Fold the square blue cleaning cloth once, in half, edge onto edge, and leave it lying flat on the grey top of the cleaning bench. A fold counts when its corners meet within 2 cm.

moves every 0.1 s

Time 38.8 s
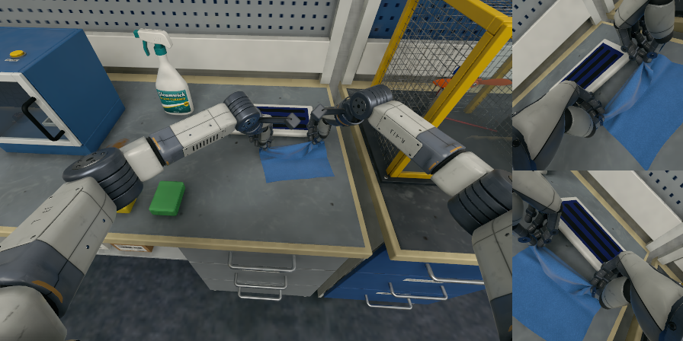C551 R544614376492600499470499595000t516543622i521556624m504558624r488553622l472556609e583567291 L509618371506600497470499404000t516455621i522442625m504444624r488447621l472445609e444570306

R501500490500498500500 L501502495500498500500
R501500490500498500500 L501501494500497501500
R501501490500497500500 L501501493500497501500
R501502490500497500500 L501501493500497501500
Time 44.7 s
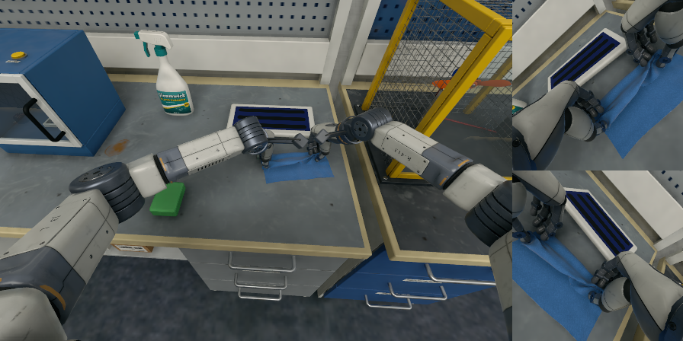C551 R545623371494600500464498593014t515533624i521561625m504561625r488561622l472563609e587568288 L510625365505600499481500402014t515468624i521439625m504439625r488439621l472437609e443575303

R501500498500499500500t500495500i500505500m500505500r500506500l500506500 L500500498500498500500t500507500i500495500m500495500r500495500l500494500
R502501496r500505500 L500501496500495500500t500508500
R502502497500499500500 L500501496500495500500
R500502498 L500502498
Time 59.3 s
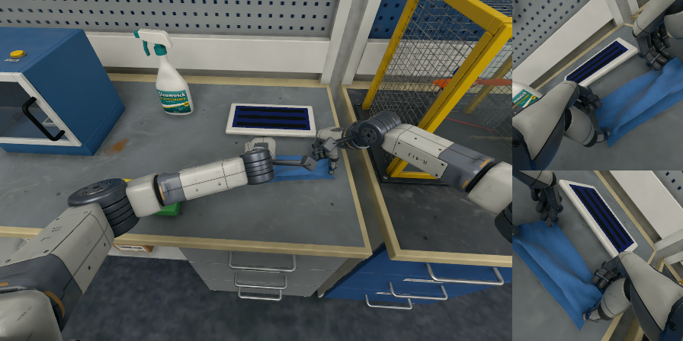C551 R544625361499600501460499591047t512499625i521562625m504559625r488560622l472567609e588565281 L506625354506598519494520402040t515480625i521426625m504426625r488426622l472423609e436583295

hold
hold
Rt500498500i500503500m500503500r500503500l500506500
hold
Rm500503500l500506500
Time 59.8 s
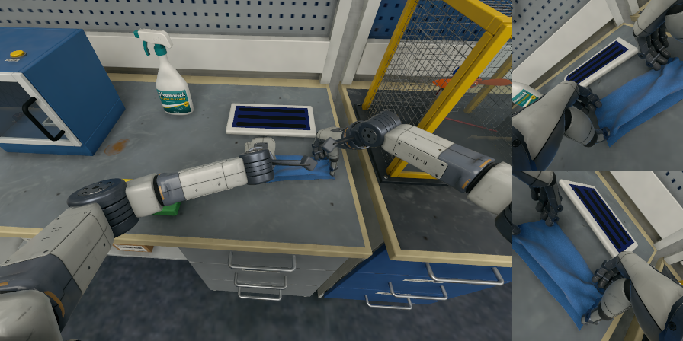C551 R544625361499600500460499591052t512495624i521563625m504560624r488562622l472572609e588565281 L505625354506598520494520402039t515480625i521426625m504426625r488426622l472423609e436583295

Ri500503500m500503500r500503499l501505500
Rm500503500 Lt500504500
Ri500504500m500504500r500503499
Ri500505501m500504501r500504500
Rm500505501r500505500
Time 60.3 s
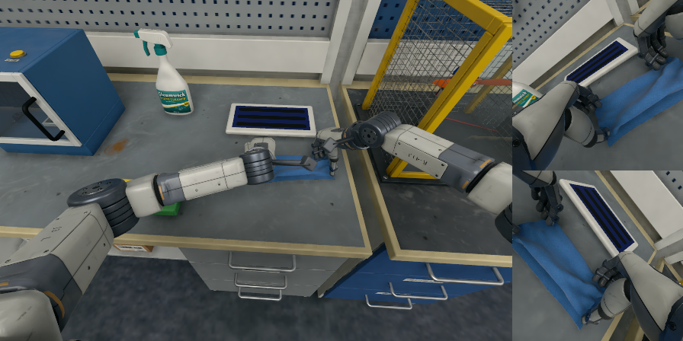C551 R544625361499600500460499591054t512495624i521564624m504563624r488565621l473576609e588565281 L505625354506598520494520402040t515481624i521426625m504426625r488426622l472423609e436583295

Ri500505501m500505501r500505501
Rm500505501r500505501
Rm500505501r500505500
Ri500505501m500505501
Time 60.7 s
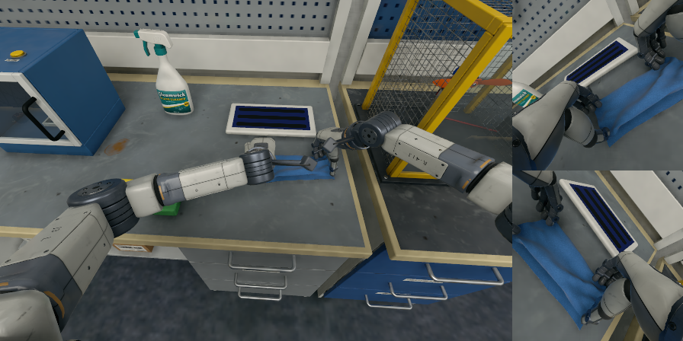C551 R544625361499600500460499591057t512495624i521566625m504567624r488573622l473576609e588565281 L505625354506598520494520402040t515481624i521426625m504426625r488426622l472423609e436583295

R500500500m500505501 Lt499503501
R500498500m500505501
R500496501i500504500
R500495500i500504500
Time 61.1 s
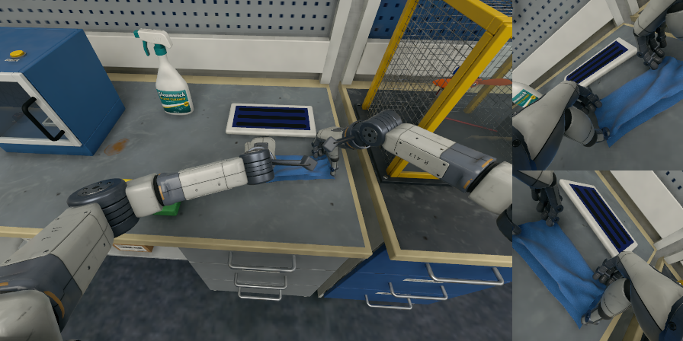C551 R549623365499600500460500592062t512495624i521571625m504572625r488575621l473576609e593563285 L510623359506598519494520402039t515480625i521426625m504426625r488426622l472423609e441581300

R500495499i500504500
R500496500i500504500
R500501501i500503500 L500500500
Lt500504500
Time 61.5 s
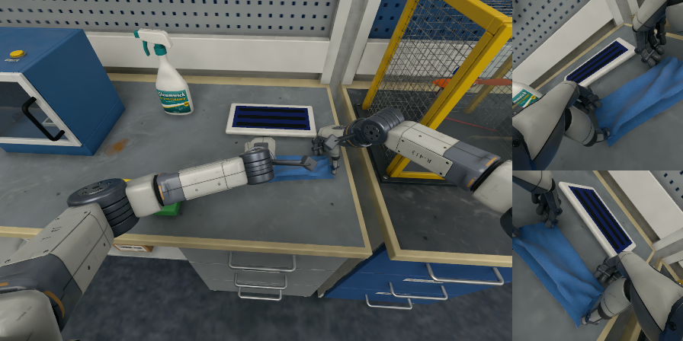C551 R549621365499600500460499592065t512495624i521576625m504573625r488575621l473576609e593562285 L510623359506598519494520402040t515480625i521426625m504426625r488426622l472423609e441581300

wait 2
Lt500502500
hold
R500500499t503508500m500504500r500503500l500503500
R501499496t503511500 Lt500501500
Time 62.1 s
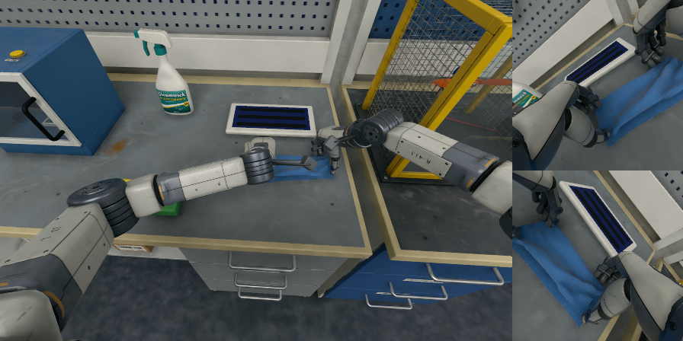C551 R549622365499600500460499592061t513499625i521576625m504575625r488576621l473578610e593562285 L510623359506598519494520402041t515482625i521426625m504426625r488426622l472423609e441581300

R503499493t503510500
R504500493t501510500 Lt500500499
R503502494t501512500
R502503496t500503500i500499500m500499500
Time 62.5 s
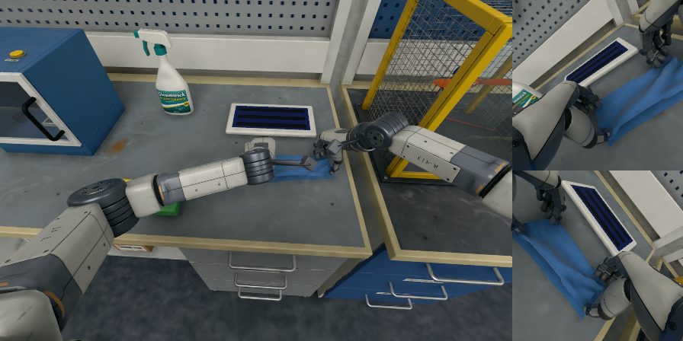C551 R550622362499600500460499592048t515513625i521576625m504576625r488577621l473579610e596562282 L510623359506598519494520402041t515482624i521426625m504426625r488426622l472423609e441581300

R502505498t500502500i500501500m499500500r500494500l500495500
R501506499t500503500i500499500m500499500l500494500 Lt500499501
R500506499t500510499i500496499m500498499r500494500
Rt500501500i500499500m501500500r500503500l500503500
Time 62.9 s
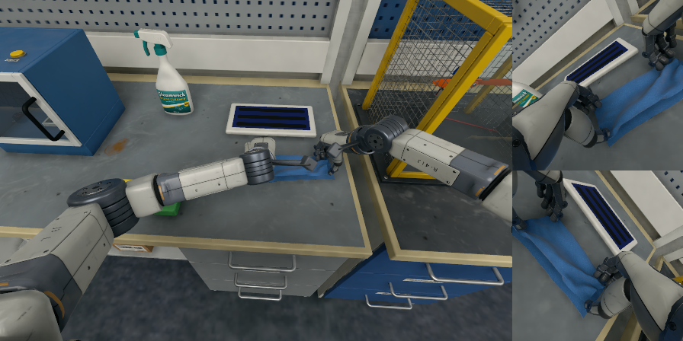C551 R551623362499600501460499592042t515518624i521575625m504575625r488571621l473574610e596563282 L510623359506598520494520402040t515481625i521426625m504426625r488426622l472423609e441581300

R500504499t500505499i500497500m500498500r500498500l500498500
Rt500506499i500495500m500497500r500497500l500496500 Lt500499500
Rt500505499i500496500
Rt500502500m500497500r500497500l500497500
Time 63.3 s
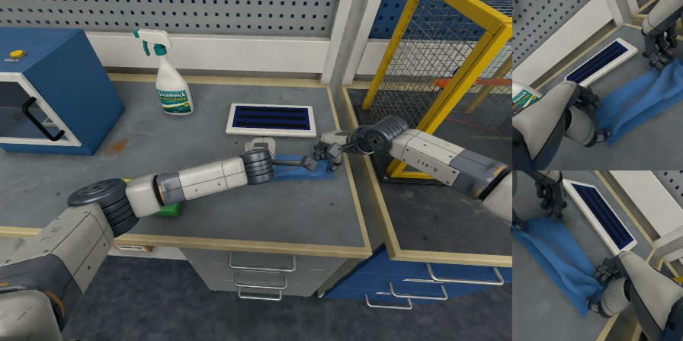C551 R551623362498600501460498592036t515522624i521574625m504573625r488568621l473570610e596563282 L510623359506598520494520402040t515481625i521426625m504426625r488426622l472423609e441581300

Rt500499501r500497500l500498500
hold
Rl500498500
Ri500496500m500498500r500499500
Rt500499500 Lt500499499
R501503498r500499500l500499500
Rm500498500r500499500
hold
Rl500499500 Lt500501501
hold
Rr500499500
R500500500500500500500
R500499500
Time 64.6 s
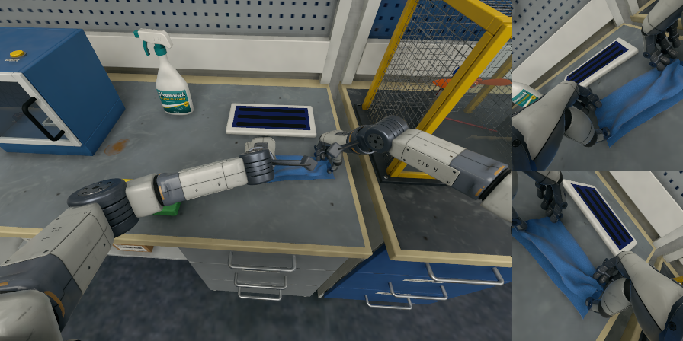C551 R551623362498600501460498592036t515521624i521572626m504571625r488565621l472567610e596563282 L510623359506598520494520402039t515480625i521426625m504426625r488426622l472423609e441581300

R501498499499500500500m500498500
R500496500t500501500i500499500
R499495502l500499500
Rt500496500i500507500m500507500r500512500l501510500
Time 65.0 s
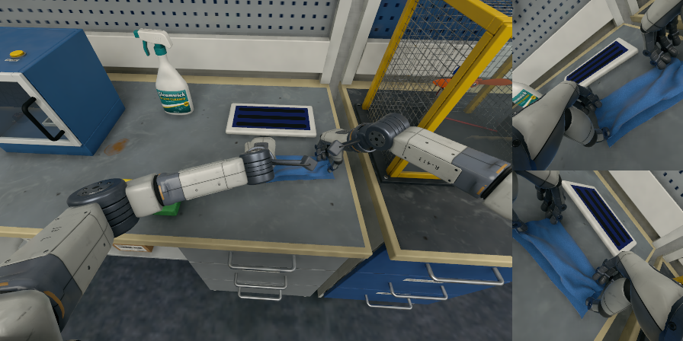C551 R550622362498600500460499592033t515521624i521569625m504569625r488564621l472567610e596562282 L510623359506598520494520402039t515480625i521426625m504426625r488426622l472423609e441581300

R500500500 L500500500
Rm500506500r500509500l500510500
Rr500504500l500505499 Lt500501499
hold
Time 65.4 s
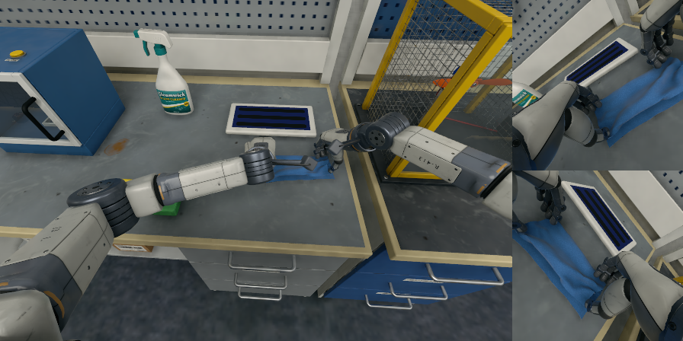C551 R550622362498600500460499592044t515517624i521576625m504576625r488576621l473578610e596562282 L510623359506598520494520402039t515480624i521426625m504426625r488426622l472423609e441581300

hold
Rt501504500i500499500m500499500r500499500l500502500
Ri500495500m500497501r500497500 Lt500500501
Rl500502500
Rm500496500l500502500
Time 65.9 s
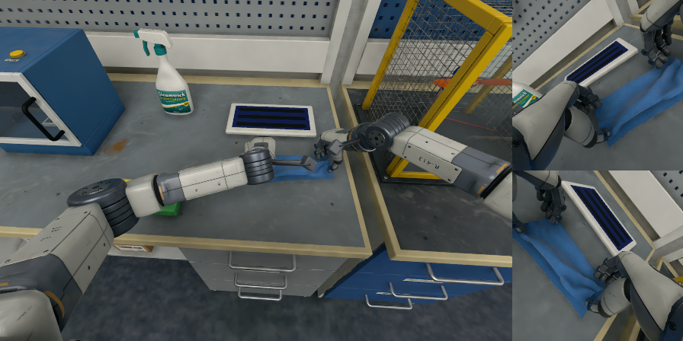C551 R550622362498600500460499592039t516520624i521574625m504575626r488575621l473581609e596562282 L510623359506598520494520402040t515481624i521426625m504426625r488426622l472423609e441581300

Rm500495499
hold
Rm500497500l500501500
hold
hold
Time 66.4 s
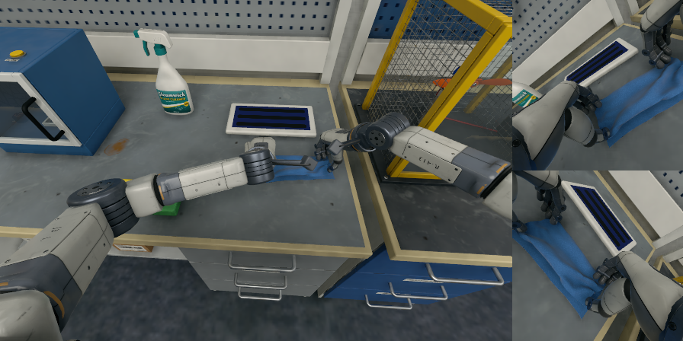C551 R550622362498600500460499592034t516521624i521572625m504569625r488574621l473583609e596562282 L510623359506598520494520402040t515481625i521426625m504426625r488426622l472423609e441581300

hold
R499501501
R499502502501500501500 Lt500500499
R499503502502500501500
R500504501
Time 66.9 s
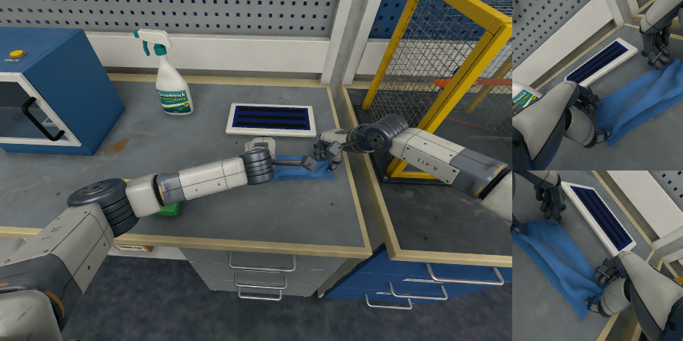C551 R550623363497600502460497592034t516521624i521572625m504569625r488574621l473583609e596563282 L510623359506598520494520402040t515480624i521426625m504426625r488426622l472423609e441581300

R499504500
Lt500500501
R500502500
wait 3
Rt499488500i500512500m500518500r500510500l500503500
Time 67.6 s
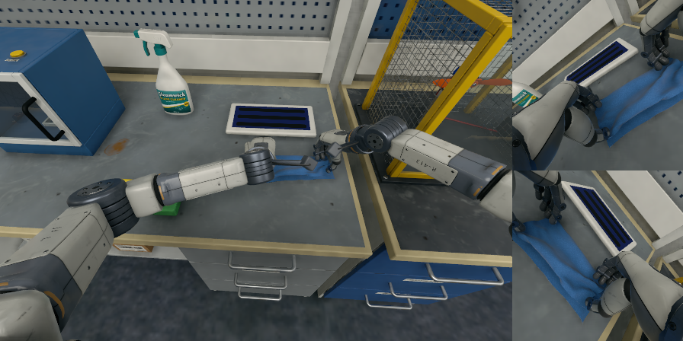C551 R550623363497600502460497592034t516520624i521572625m504568625r488574621l473583609e595563282 L510623359506598520494520402039t515480625i521426625m504426625r488426622l472423609e441581300

Rt499478500i500519500m500525500r500516500l500508500 L500501499
R500502499t499476499m500527498r500515500 L500502498
R501502498t500480498m500510499 L500502496
Rt500488498m500499500l500503499 L500502495
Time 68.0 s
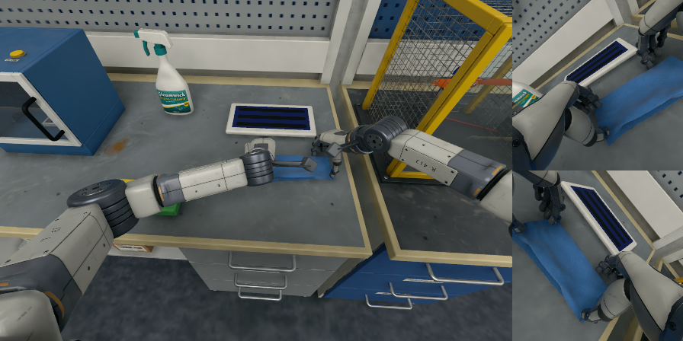C551 R550623363497600502460497592079t515498624i521590625m504596624r488591621l472591609e596563282 L510623358506598520494520402038t515479625i521426625m504426625r488426622l472423609e440581299

R501501498t500497500i500499500m500499501r500497500l500499500 L500502495t500502500
Rt500511501i500496500m500499500r500496500l500498501 L500502496t500503500
R501501499t500519502i500494500m500498500 L500502497t500504500
Rt500506501i500502500r500503500l500502499 L501502498t499505500
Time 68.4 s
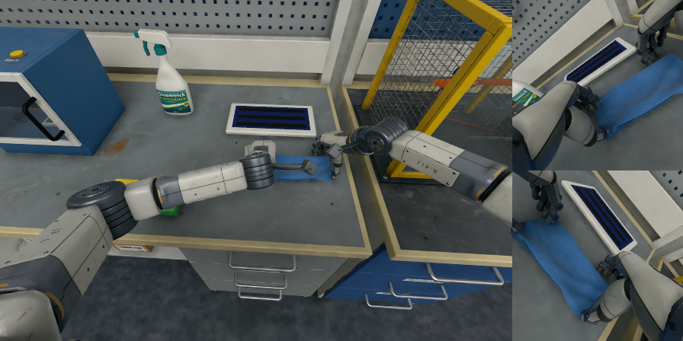C551 R550623362498600502460497592074t515501624i521587625m504593625r488587621l472590609e596563282 L510623356506598520494520402037t515478624i521426625m504426625r488426622l472423609e440581299

Rt500505500i500498500m500497500r500496500l500496500 Lt499505500
R499502501t500509500i500495500m500497500l500495500 Lt499506500
Rt500509500i500494500l500497500 L500502499
Rt500508500m500498500r500497500l499500499 Lt500506501
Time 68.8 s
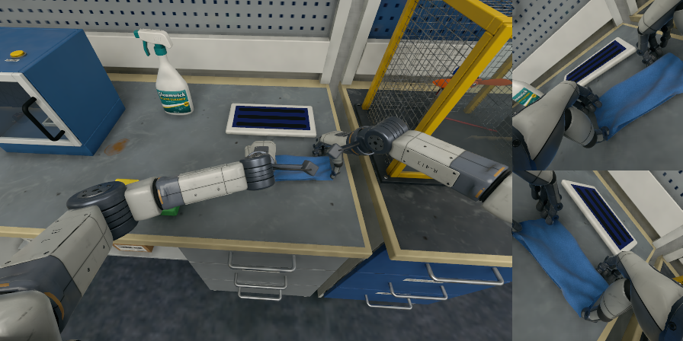C551 R546625357498600502460498592068t515503624i521583625m504589625r488584621l473582611e591565277 L506625351506598520494520402038t515479624i521426625m504426625r488426622l472423609e435584294

Ri500499500m500498500r500497500l499500498 L500502500t500506501
Rt500505500i500499500m500498500r500496500
Ri500507500m500507500r500506500l501504499
Ri500507500m500507500r500506500l501506499 Lt500506501
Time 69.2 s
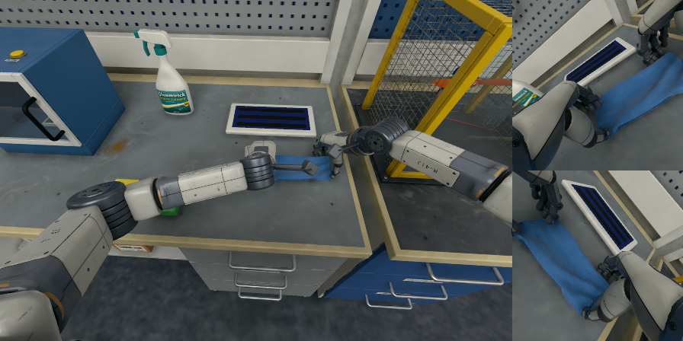C551 R545625357498600501460498592067t515504624i521583626m504589625r488582622l473583610e591565277 L506625351506598520494520402039t515480624i521426625m504426625r488426622l472423609e435583294

Ri500507500m500507500r500507500l501506498
Ri500504500m500506500r500507500l501505498
Ri500503500r500507500l501502499 Lt500506501
Ri500503500r500507500l500502499
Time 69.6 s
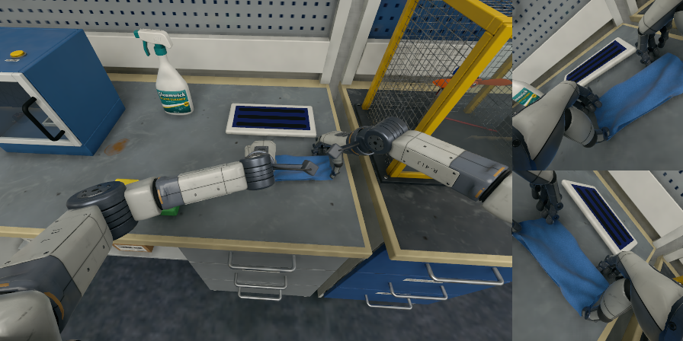C551 R545625357498600501460498592075t515504624i521591626m504598625r488592622l475586610e591565277 L506625352506598520494520402039t515480624i521426625m504426625r488426622l472423609e435583294

Ri500503500r500505500l499502499
Rr500504500l499502500 Lt500507501
Ri500502500r500503500
Ri500502500l500503499
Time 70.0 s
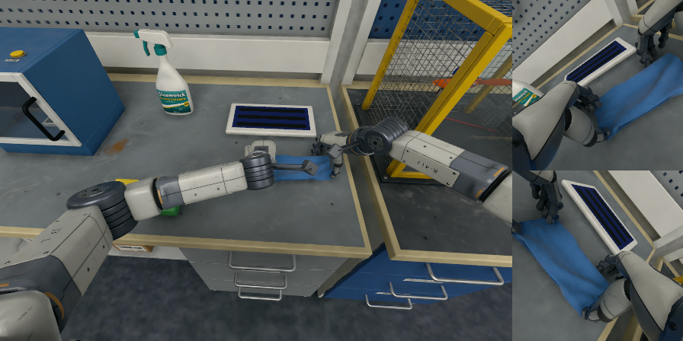C551 R545625357498600501460498592077t515504624i521594626m504599625r488598622l475586610e591565277 L506625352506598520494520402039t515480625i521426625m504426625r488426622l472423609e435583294

Ri500502500l499505498
Ri500502500l499506498
Ri500502500l499506498
Ri500502500l499505498
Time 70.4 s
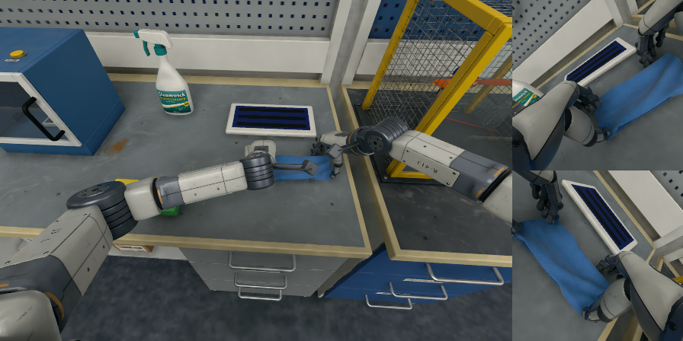C551 R545625357498600502460498592079t515504624i521597626m504599625r488599622l474592608e591565277 L506625352506598520494520402039t515480625i521426625m504426625r488426622l472423609e435583294

R500500501502500501500l499504498
R500499500505500502500i500501500 Lt500507500
R501499499507500503500l500499500
R501498499509501505500
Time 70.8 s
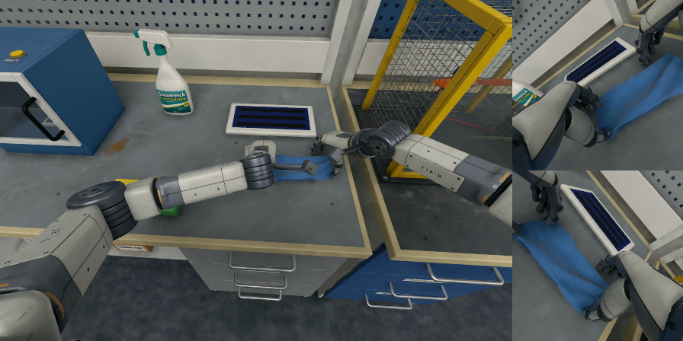C551 R546624357495600507460492591078t515505624i521599626m504599625r488599622l473596606e593565275 L506625352506598520494520402040t515481624i521426625m504426625r488426622l472423609e435583294

R501499499510501505500l501498501
R501500499510501505500l501498501
R500501499508500504500
R500501500505500503500l500500501
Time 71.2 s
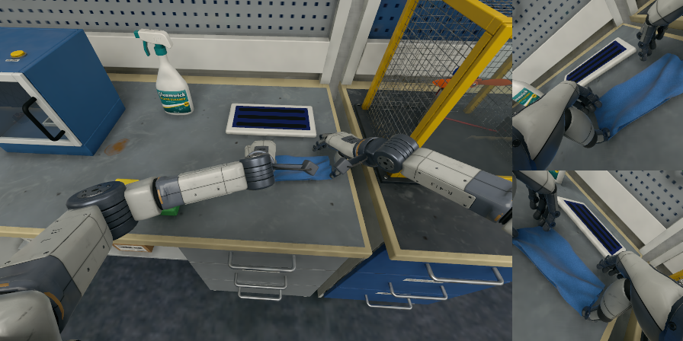C551 R546623357489597520462477590079t515504624i521599626m504599625r488599622l474593607e597567270 L506625352506598520494520402040t515481624i521426625m504426625r488426622l472423609e435583294

hold
Rl499502499 Lt500505501
Rl499504499
Rl499503499
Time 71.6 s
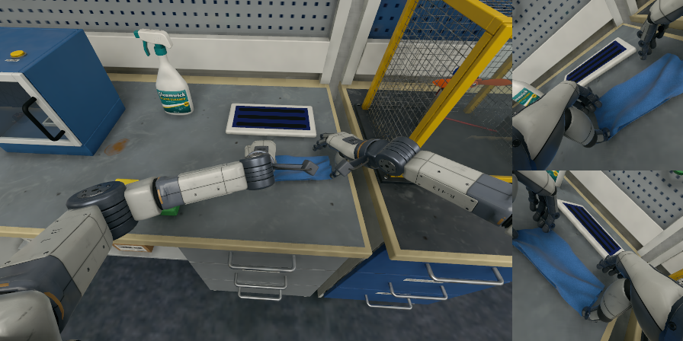C551 R546623357488597521463476589079t515504624i521599626m504599625r488599622l473595607e597567269 L506625352506598520494520402040t515481625i521426625m504426625r488426622l472423609e435583294

R500503501501500500500i500499500m500493500r500494501l499498501
Ri501493501r499493501
Ri502493501m499494500r499493501l500495502 Lt500505500
Ri501493501m499495501r499493500
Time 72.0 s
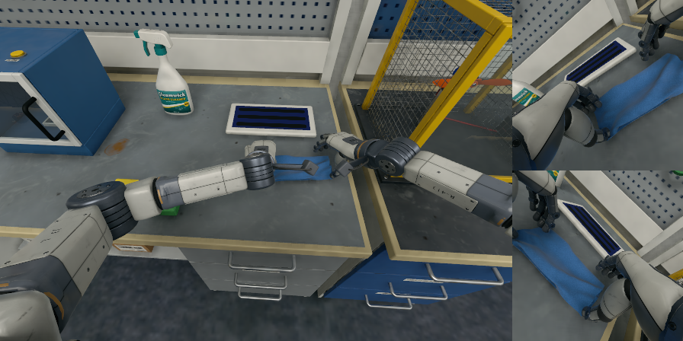C551 R546623357489597522462475589073t515504624i522593626m504592625r487592623l472593608e597567269 L506625352506598520494520402040t515481625i521426625m504426625r488426622l472423609e435583294

Ri500493501r500493500l500497501
Ri500493501m500496501r500493500
Ri500493500m500495500r500493500
Ri500493500m500495500r500493500
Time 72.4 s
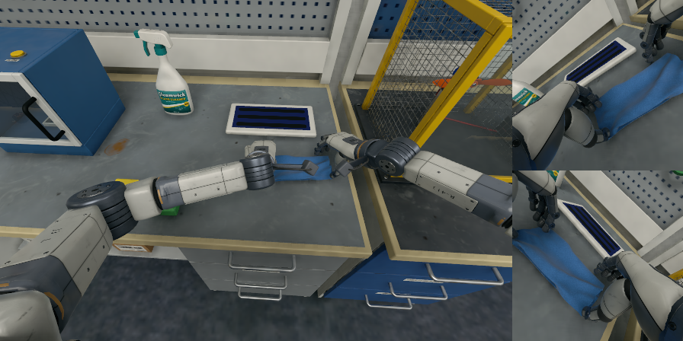C551 R546623357489597522462476589066t515505624i522584627m503587626r487583623l472590609e597567269 L506625352506598520494520402040t515481624i521426625m504426625r488426622l472423609e435583294

Ri499493500m500495500r501494499l501499500 Lt500504501
Ri499493500m500495501r501494499
Ri499493499m500495500r501494499
Ri500493500m500495500l500499501 Lt500504500
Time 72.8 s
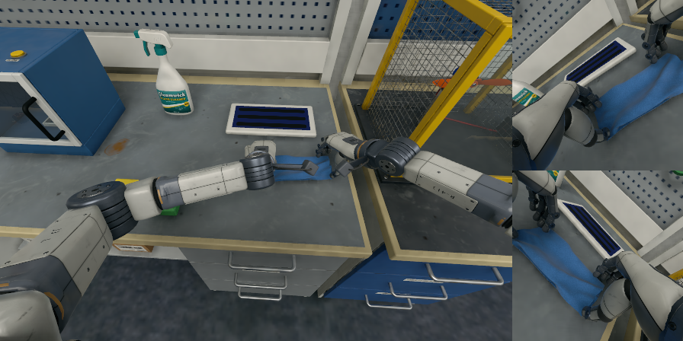C551 R546623357489597522462476589058t515505624i521575627m503580627r488575622l473589609e597567269 L506625352506598520494520402040t515481625i521426625m504426625r488426622l472423609e435583294

R499503501i500493499m500495499r500498500l500498501
Ri500493499m500495500l500500501
Rm501495500l500501500
R499503501499500500500i500496499m501496500
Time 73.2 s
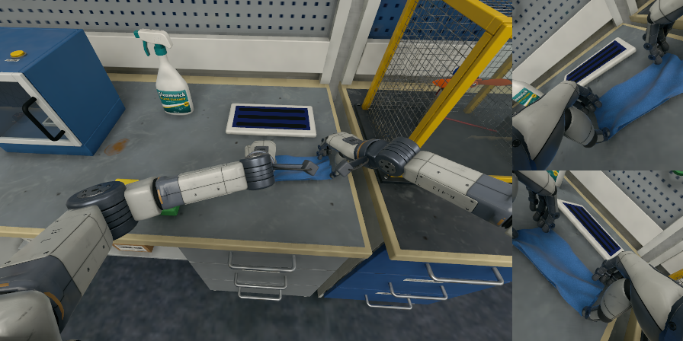C551 R546623357489597522463476589051t515505624i521568626m503575626r488573622l472588610e597567269 L506625351506598520494520402040t515481624i521426625m504426625r488426622l472423609e435583294

R499504502496500498500m500495499l500502499
R499504503494500497500m500495500
R499504503492500496500m500495500
R499504503491500496500m500497500l500499500
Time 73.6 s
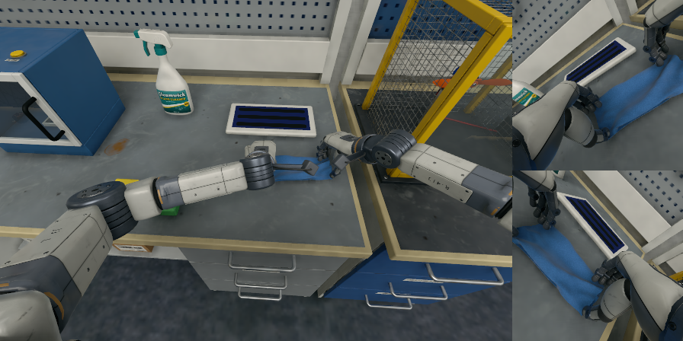C551 R546624357493599513462485591046t515506624i521565625m504568626r488573622l472590609e595566273 L506625351506598520494520402040t515481624i521426625m504426625r488426622l472423609e435583294

R499504503491500496500m500498499
R499503502493500496500l500498501
R499501501496500497500l500498501
R500501501498500499500l500499500
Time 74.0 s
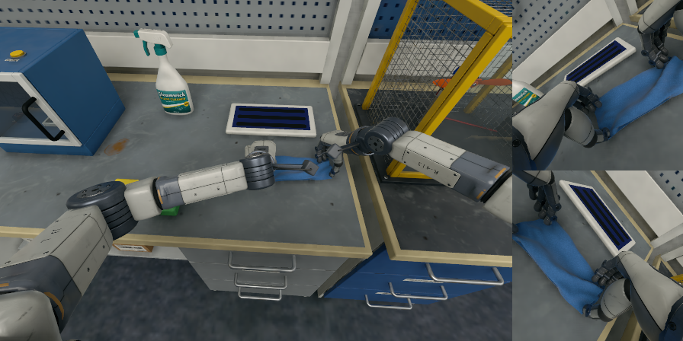C551 R550623362498600503462497592042t515508624i521564625m504566625r488573622l472588609e596563281 L511623356506598520494520402040t515481624i521426625m504426625r488426622l472423609e440581299

Rl500501500
hold
R500502500 Lt501503501
Rl500501500
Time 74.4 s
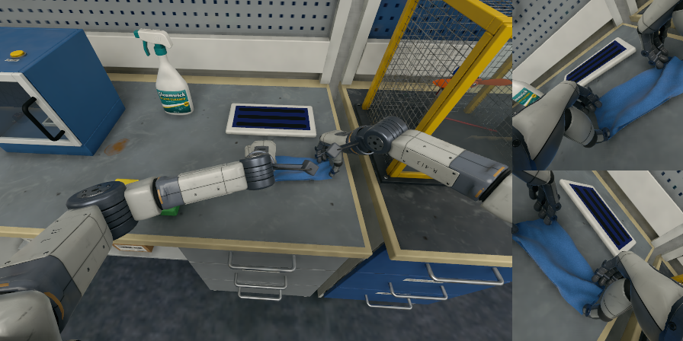C551 R546625358498600502461497592041t515508624i521564625m504566625r488573622l472589609e591565277 L506625351506598520494520402040t515481624i521426625m504426625r488426622l472423609e435583294

Rl500502499
Rt500504500i500519500m500517500r500508500l500497500
Rt500498500i499530499m500524500r500515500l500501500
R501502499t500497500i499531498m500528499
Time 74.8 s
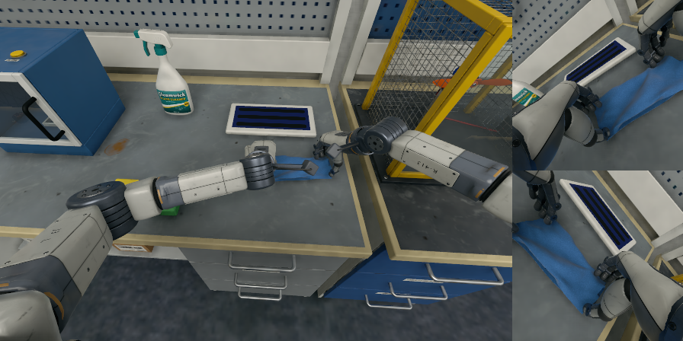C551 R546625357498600502461498592061t515509624i521586625m504584625r488584622l473586610e591565277 L506625351506598520494520402040t515481625i521426625m504426625r488426622l472423609e435583294

R501502498t500496500i499522497m500513499
R501501497t500496500i501500500m500501500
R501501497i501492502m500495501 Lt501503500
R501502498t500497500i500490502
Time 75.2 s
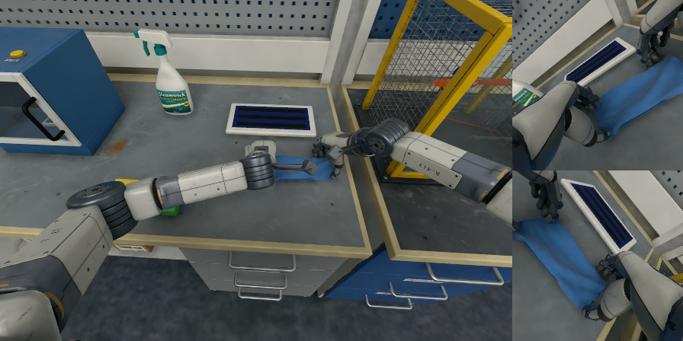C551 R546625356498600502461498592069t515506624i521591625m504589625r488588622l473589609e592565276 L506625351506598520494520402040t515481625i521426625m504426625r488426622l472423609e435583294

Ri500495501
R501502500m500499500
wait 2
R501499500 L500500500
R501495500501500500500 L500497499500501500500
